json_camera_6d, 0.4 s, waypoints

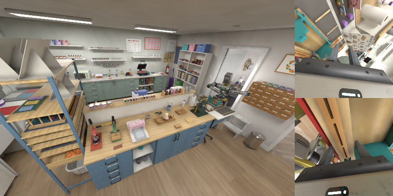R 1630 38 2379, -17 68 72, -92 16 -37, 67. L 1516 -57 2094, -64 41 65, -68 -70 -22, 30. Base. Camera 1199, 5 -87 -49
{"right": {"position": [1.630, 0.038, 2.379], "rotation": [0.362, 0.719, -0.593, -0.916, 0.156, -0.369], "gripper": 0.067}, "left": {"position": [1.516, -0.057, 2.094], "rotation": [-0.365, 0.583, -0.726, -0.676, -0.702, -0.224], "gripper": 0.030}, "base": [0.000, 0.000, 0.000]}

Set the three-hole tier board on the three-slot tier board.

{"right": {"position": [1.629, 0.000, 2.354], "rotation": [0.361, 0.716, -0.598, -0.916, 0.151, -0.372], "gripper": 0.067}, "left": {"position": [1.516, -0.058, 2.094], "rotation": [-0.362, 0.587, -0.724, -0.680, -0.698, -0.226], "gripper": 0.030}, "base": [0.000, 0.000, 0.000]}
